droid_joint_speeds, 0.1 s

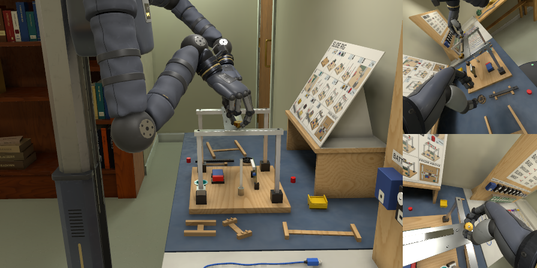R joints 6 18 -51 134 -27 -115 80, 362 -115 1078, 11 6 -99, 78 -62 5, 16, tips 15 31 124, 24 60 126, 6 63 126, -10 43 56, -22 42 51. L joints 81 77 -122 112 131 -31 -88, 358 261 1042, 2 -14 -99, -14 98 -14, 33, tips 15 -23 124, 23 -70 125, 6 -71 125, -10 -40 66, -22 -39 59. Torso joints 933. Base. Camera 251 -1112 1362, 1 95 -30, 100 -2 -2

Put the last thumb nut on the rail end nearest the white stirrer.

[-0.03, -0.02, 0.01, 0.00, -0.07, -0.01, -0.02, 0.99, 0.000, 0.000, 0.000, 0.000, 0.000, 0.000, 0.000, 0.000, 0.000, 0.000, 0.000, 0.000, 0.000, 0.000, 0.000, 0.01, 0.01, -0.01, 0.02, -0.02, 0.00, 0.02, 0.66, 0.000, 0.000, 0.000, 0.000, 0.000, 0.000, 0.000, 0.000, 0.000, 0.000, 0.000, 0.000, 0.000, 0.000, 0.000, -0.001, 0.000, 0.000, 0.00]
